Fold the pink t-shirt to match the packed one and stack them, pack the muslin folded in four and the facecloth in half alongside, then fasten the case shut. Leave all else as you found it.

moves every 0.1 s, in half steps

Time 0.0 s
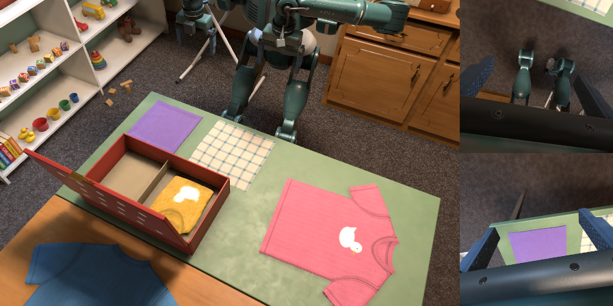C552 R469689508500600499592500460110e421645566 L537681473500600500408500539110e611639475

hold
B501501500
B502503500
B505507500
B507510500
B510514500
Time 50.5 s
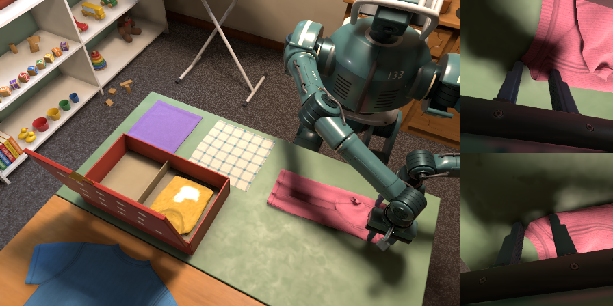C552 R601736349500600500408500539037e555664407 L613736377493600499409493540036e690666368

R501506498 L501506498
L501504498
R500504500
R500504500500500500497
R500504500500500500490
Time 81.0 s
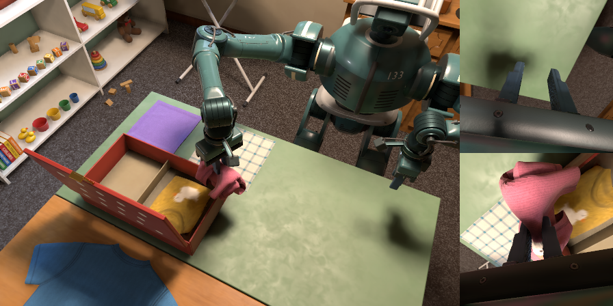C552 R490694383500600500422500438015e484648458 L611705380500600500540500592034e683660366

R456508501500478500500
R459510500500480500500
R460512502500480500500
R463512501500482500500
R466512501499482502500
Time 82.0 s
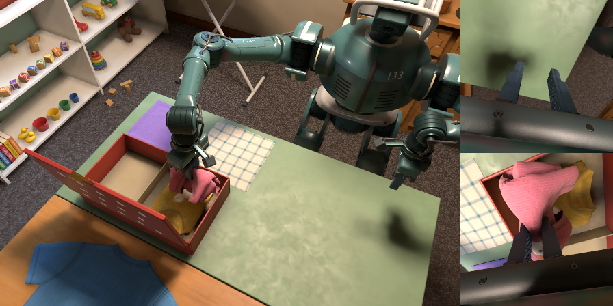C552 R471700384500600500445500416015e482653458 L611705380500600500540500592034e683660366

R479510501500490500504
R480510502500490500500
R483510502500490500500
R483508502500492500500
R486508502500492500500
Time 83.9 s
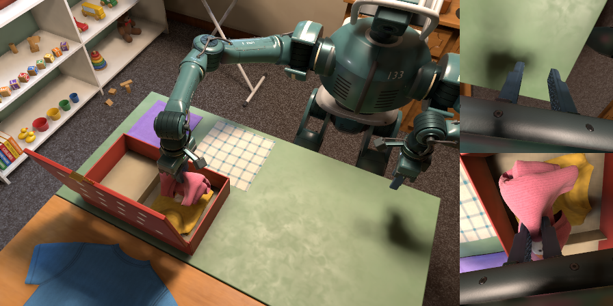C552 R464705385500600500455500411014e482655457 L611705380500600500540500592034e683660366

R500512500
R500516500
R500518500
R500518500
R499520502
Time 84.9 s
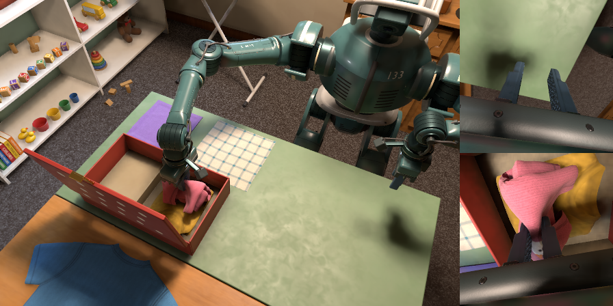C552 R464716385500600501455501411014e481659458 L611705380500600500540500592034e683660366

R495522493
R494522488
R493520484
R493518484
R494518488
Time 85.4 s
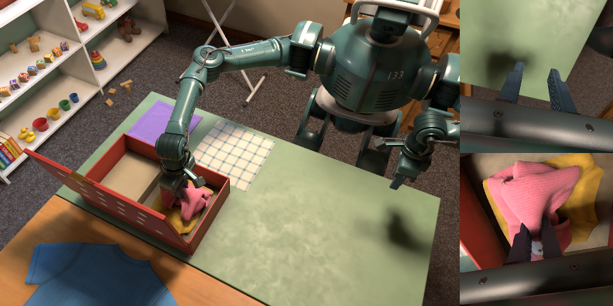C552 R462722382500600501455501411014e482662454 L611705380500600500540500592034e683660366

R496518492
R496516492
R497516495
R498514496
R498512496
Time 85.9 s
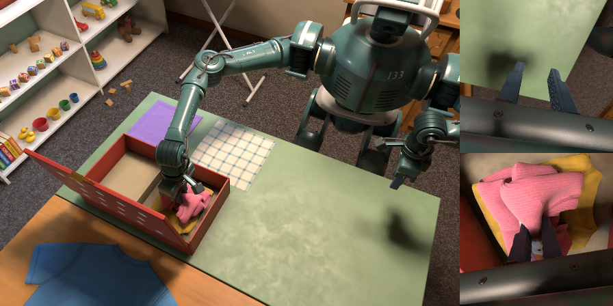C552 R462725380500600500455500411014e483664451 L611705380500600500540500592034e683660366

R498512496
R498514499500500500500
R497514500
hold
hold
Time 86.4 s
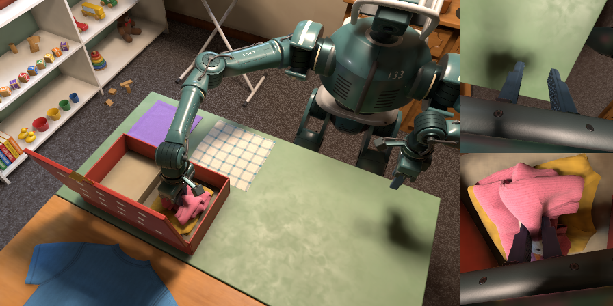C552 R461727379500600500455500411014e483664450 L611705380500600500540500592034e683660366

R499510502
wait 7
R500508503497500500500
R500506503496500502500
R499504504495500503500
R499502504493500502500
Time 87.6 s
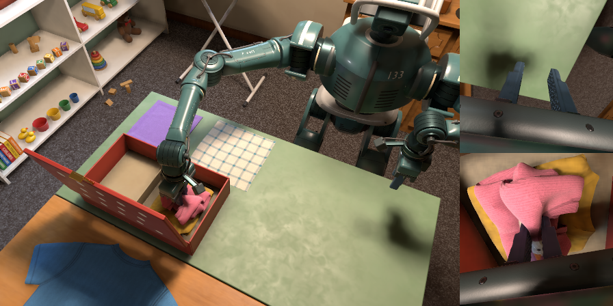C552 R462726379499600497455497411014e482664453 L611705380500600500540500592034e683660366

R499498504492500504500
R499496504488500506500
R501494506487500507500
R502492507484498507500
R502494507482500506500
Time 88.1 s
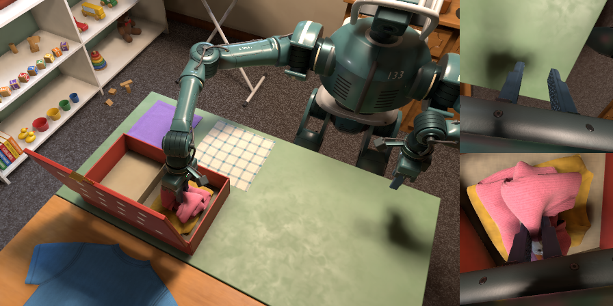C552 R462725380493599486456484412014e479663462 L611705380500600500540500592034e684660366

R502494507481500508500
R502494510483500509500e491494544
R504496511484500507500
R505496509485500506500
R504498508488500506500
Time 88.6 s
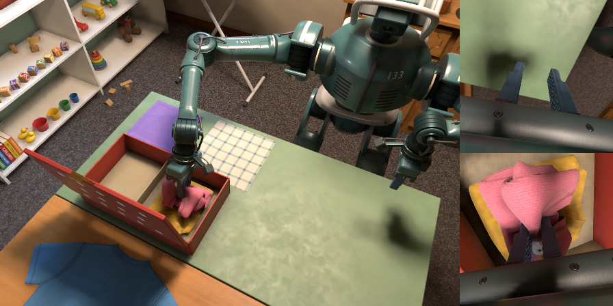C552 R463723383487595470457468416014e476663473 L611705380500600500540500592034e684660366

R504498508489500504500
R503500505490500502500
R503500505493500502500
R502500504495500503500
hold
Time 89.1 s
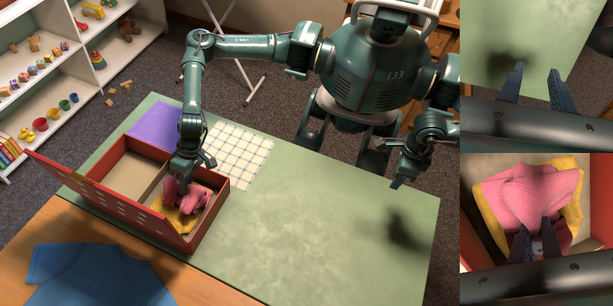C552 R464723384484592463458460418014e475664479 L611705380500600500540500592034e683660366

hold
hold
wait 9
R498500496
R496498492
R494496488
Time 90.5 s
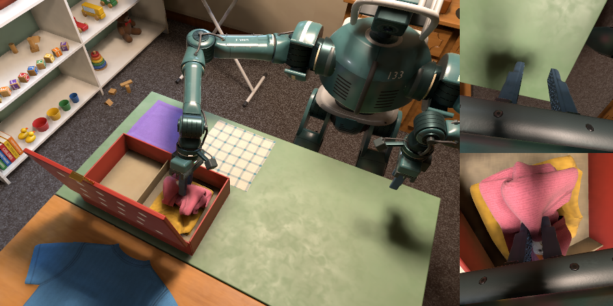C552 R463723383484591463458460418014e476664478 L611705380500600500540500592034e683660366

R493494484497500500500
R491494480496500502500
R488494477
R486496473496500502500
R487496469
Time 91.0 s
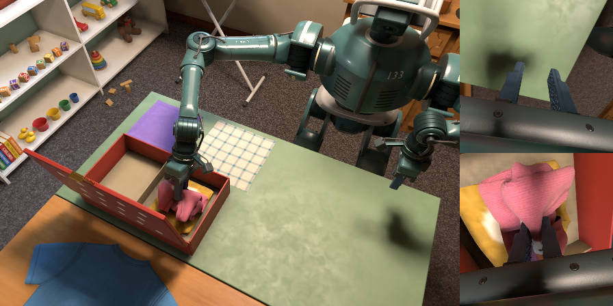C552 R461721378483591461459458419014e476664474 L611705380500600500540500592034e683660366

R485498468
R485498468
R485502470499500502500
R486504473
R489504478
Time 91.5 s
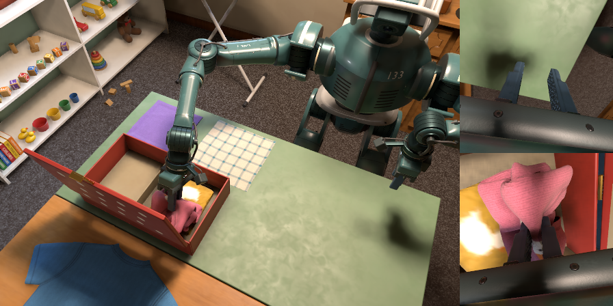C552 R457722370482590461459457420014e478664465 L611705380500600500540500592034e683660366

R491502483
R492502488
R495502491
R498502493
hold
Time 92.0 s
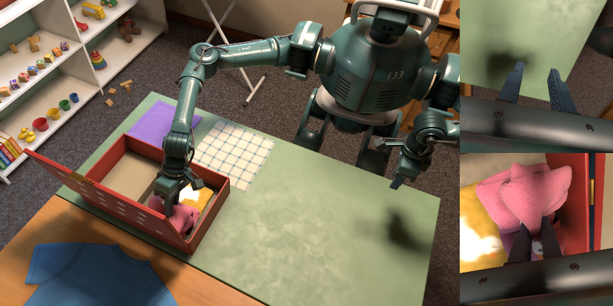C552 R455722366482590460459457420014e479665462 L611705380500600500540500592034e683660366

hold
hold
R500502503
R500502503501500498500
R502504504505500497500
R503506505508500496500
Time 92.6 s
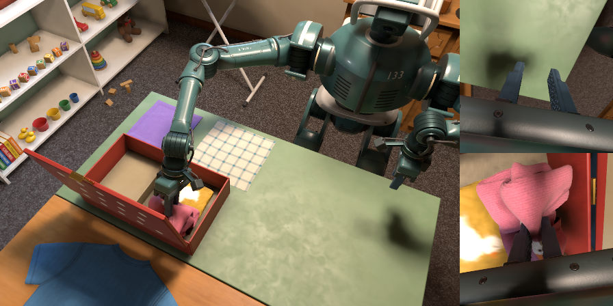C552 R455723367483591462458459419014e479665461 L611705380500600500540500592034e683660366

R505508507508500496500
R504508508511500496500
R504510508512500494500
R505510509515500494500
R506510512515498494500
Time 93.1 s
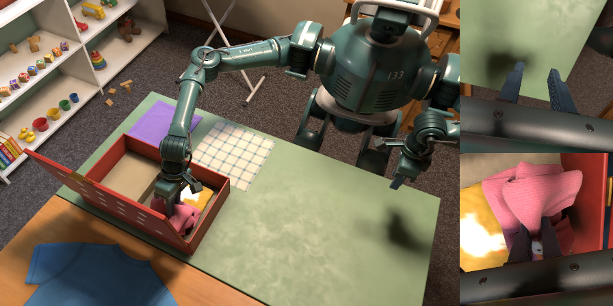C552 R456725369487595472457469415014e480665457 L611705380500600500540500592034e683660366

R507508513516500493500
R507508513516500493500
R508508512516500493500
R506508512513500493500
R506508512512500494500
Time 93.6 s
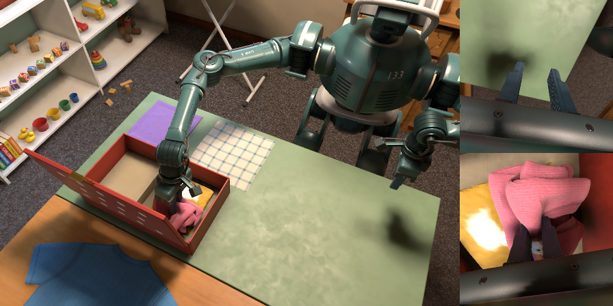C552 R458726372493598484455483412014e482665453 L611705380500600500540500592034e683660366

R504508511511500496500
R504508508511500496500
R504508508508498496500
R504506508507498498500
hold
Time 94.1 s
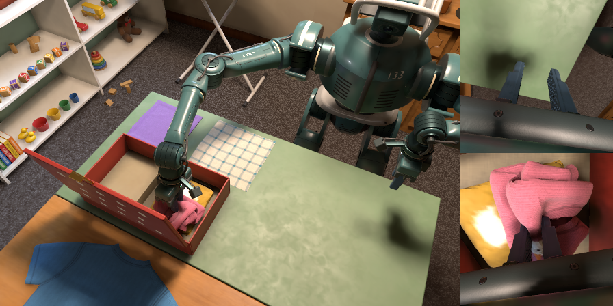C552 R459726374496599490456489411014e483665450 L611705380500600500540500592034e683660366

R500506503504500498500
hold
hold
hold
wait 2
R501508506503500500510
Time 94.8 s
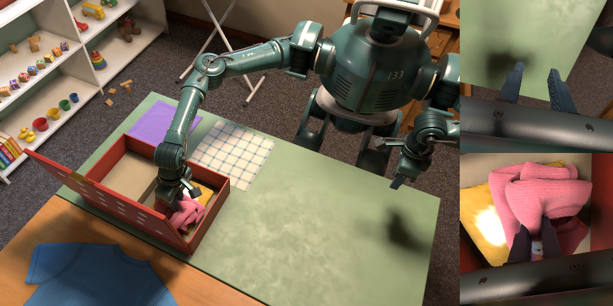C552 R459726374496600491456491411018e483665450 L611705380500600500540500592034e683660366

R502508507504500498500
R502504507504500498500
R503502505504500498505
R502502507504500498500
R501502506504500498504
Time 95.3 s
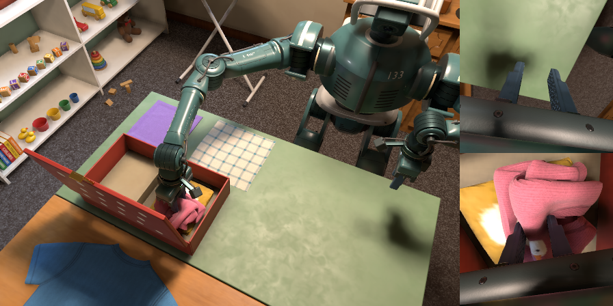C552 R459727375498600495455494411030e483665450 L611705380500600500540500592034e683660366

R502502504504500498500
R502504504504500498505
R502504504
R502502504503500500504
R502502507504500498500
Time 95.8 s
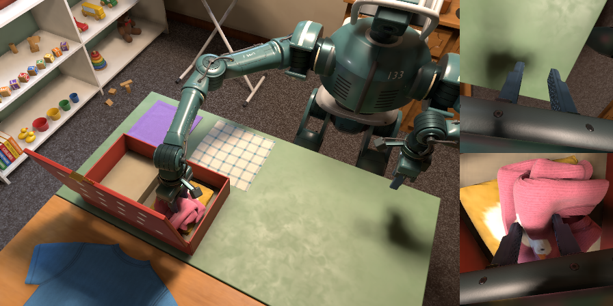C552 R460727377499600498455498411043e483665449 L611704380500600500540500592034e683660366

R503502505504500498504
R502502504504500498500
R502502504503500500505
R503502505
R501502506500500500505e498494506
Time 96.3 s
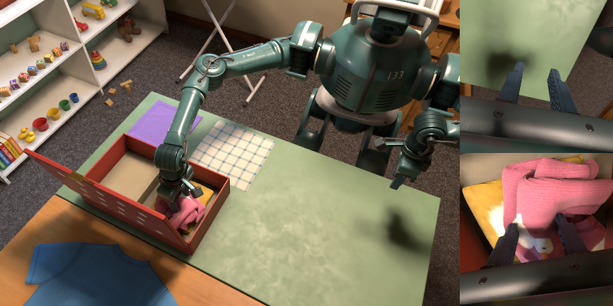C552 R461727378500600500455500411056e483665449 L611705380500600500540500592034e683660366

R501502506e499490504
R502502504501500498504e501494506
R503502505e499498502
R503502505500500500505e496500505
R502502504
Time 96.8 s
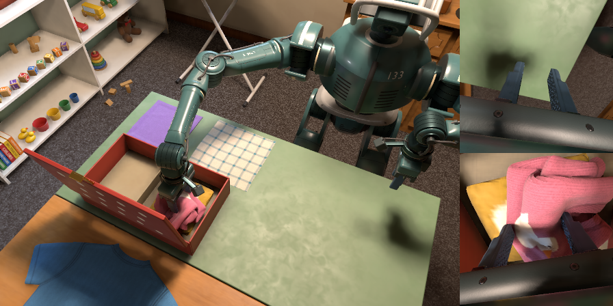C552 R461727379500600500455500410066e483664451 L611705380500600500540500592034e683660366

R502502504500500500504
R501502506
R501502506501502498504
R503502505
R503502505500500500500
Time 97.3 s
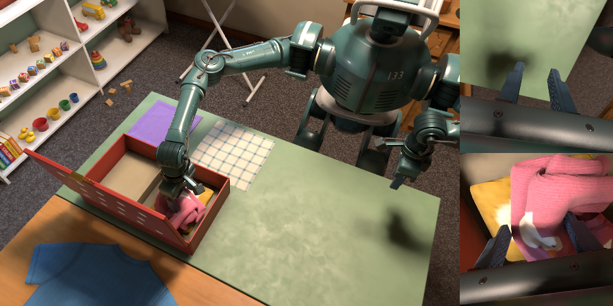C552 R462727380500600500455500411074e482664452 L611705380500600500540500592034e683660366

hold
hold
hold
R500498500500500500497
R500492500500500500497
R500486500
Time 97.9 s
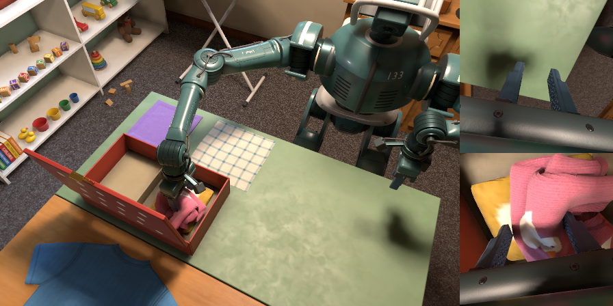C552 R462726380500600499455499411071e482663453 L611705380500600500540500592034e683660366

R498482499500500500497
R498478499497500500500
R498472499496500502500
R498468499496500502500
R500468497496500502495
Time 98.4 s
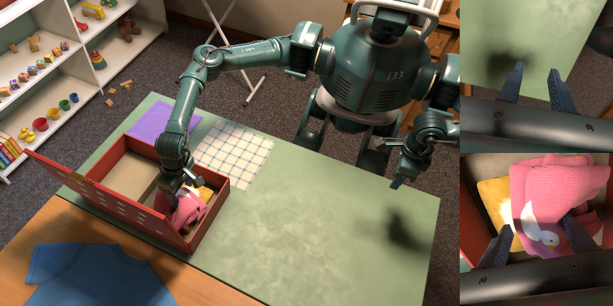C552 R462720380499600497455497411068e482661454 L611704380500600500540500592034e683660366

R500468497
R498470499497500500500
R500476497497500500500
R500480500499500502497
R500484500499500502500
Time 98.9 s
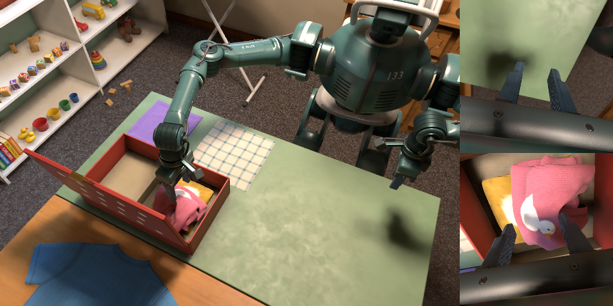C552 R461713380498600495455494411060e482658456 L611705380500600500540500592034e683660366

R500488500
hold
hold
hold
R503500503499500502497
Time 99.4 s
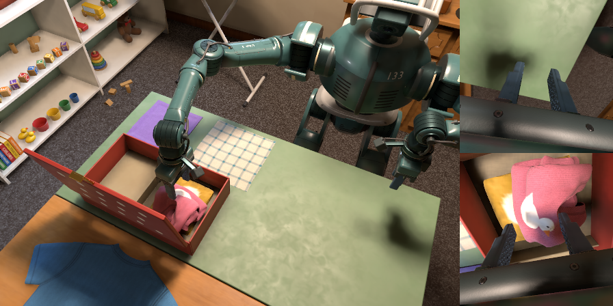C552 R462711380497600494455494411060e482657456 L611705380500600500540500592034e683660366

R503500505499500502492
R504500508497500500500
R505502509497500500493
R508500512
R508500512499500502491
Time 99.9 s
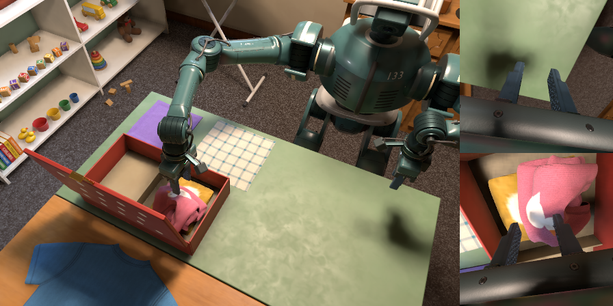C552 R463711382497600492455491411041e480657460 L611705380500600500540500592034e683660366

R510502510497500500500
R511504512497500500488
R511504512496500502500
R510506510496500502485
R508506506496500502500
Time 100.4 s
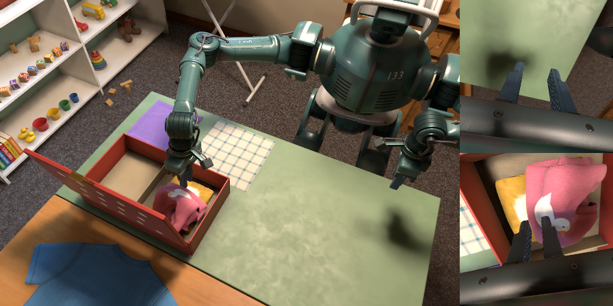C552 R466712385495599489455488411012e479658466 L611705380500600500540500592034e683660366

R507510503496500502492
R506520499
R504530495500500500495
R503538493
R501540496
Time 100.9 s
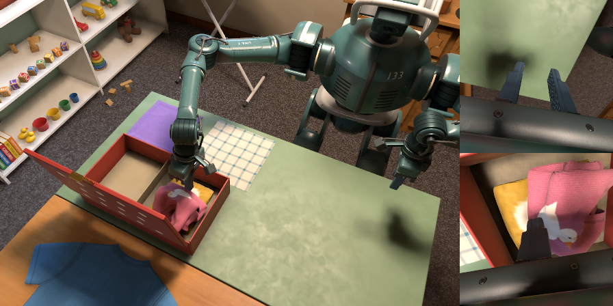C552 R467719384494599487455486412000e478660466 L611705380500600500540500592034e683660366

R498534496
R498530496
R499526494
R500522497
R500516497
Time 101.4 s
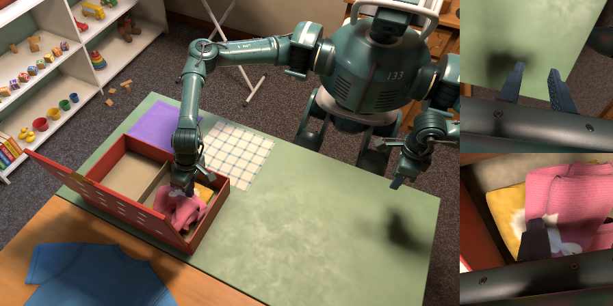C552 R467727383494599487456486411000e478663465 L611705380500600500540500592034e683660366

R498514499
R498512499
R498510499
R498506499
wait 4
R500504500
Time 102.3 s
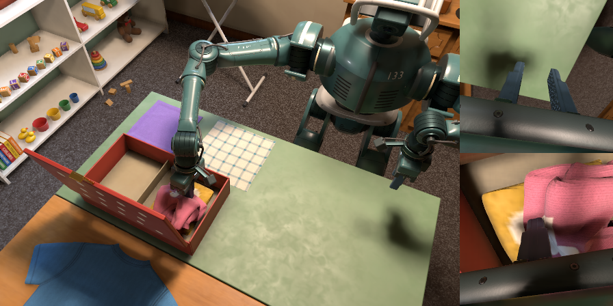C552 R467729383494599487456486411000e478664464 L611705380500600500540500592034e683660366

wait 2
R500506500
R502506501
R500506503
R500506503
R502506504501500498500
R502506507504500498500
R504506511
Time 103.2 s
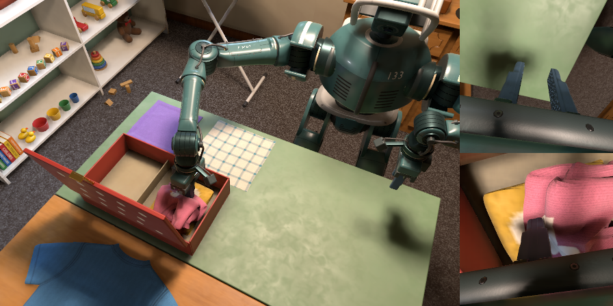C552 R467729383495599488456487411000e478664464 L611705380500600500540500592034e683660366

R506506512504500498500e499496504
R506506515504500498500e499494504
R507506516505500497500
R507506516505500497500
R507506516506500499500
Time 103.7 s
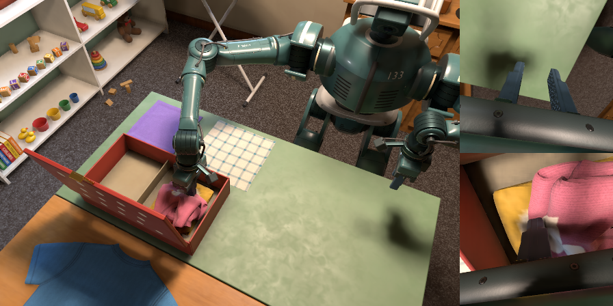C552 R468729386496599490455489411000e478663466 L611705380500600500540500592034e683660366

R507506516506500499500
R507506516505500497500
R507506516505500497500
R506506515
R506506512504502498500
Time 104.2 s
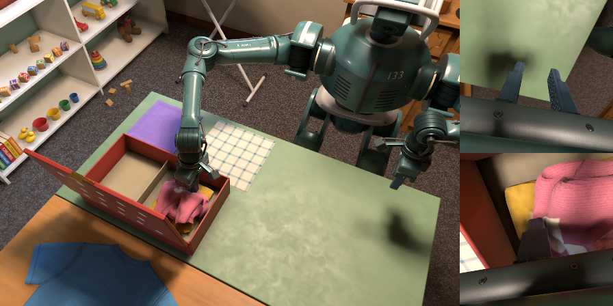C552 R470729390497600493456492411000e477663468 L611705380500600500540500592034e683660366

R506506512504502498500
R506506512504500498500
R504506511504500498500
R504506508504500498500
R504504508
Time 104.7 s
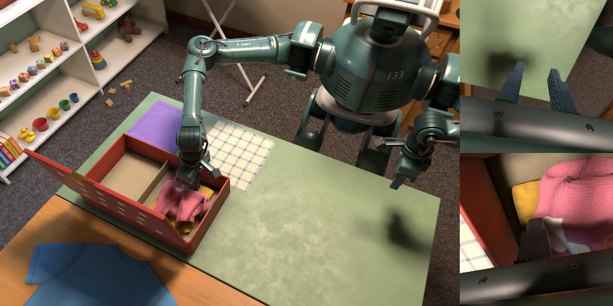C552 R471730392498600495455495411000e477663468 L611705380500600500540500592034e683660366

R504504508
hold
R501504506504500498500
hold
hold
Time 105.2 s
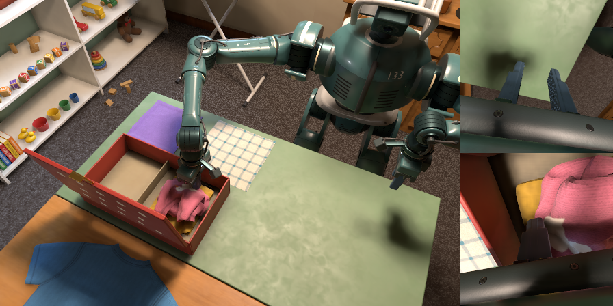C552 R472730393498600497455496411000e477663469 L611705380500600500540500592034e683660366

hold
R502498501
R500492500
R498482499500500500500
R498474499
R500468497
